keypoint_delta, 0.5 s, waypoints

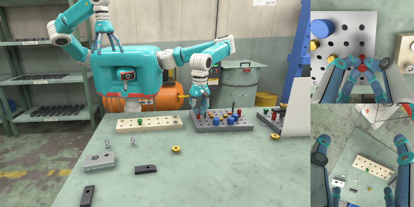R -224 72 876, 0 100 0, 98 0 -22, 126, tips 0 -73 123, 72 0 123, 0 72 123, -72 0 123. L 177 334 745, 0 100 0, -70 0 -71, 10, tips 0 12 123, 12 0 123, 0 -12 122, -12 0 122. Base. Camera 395, -1 36 93, 100 4 0

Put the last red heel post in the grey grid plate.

R500500499 L500501500493500494507500508t500506500i506500501m500495501r496500500
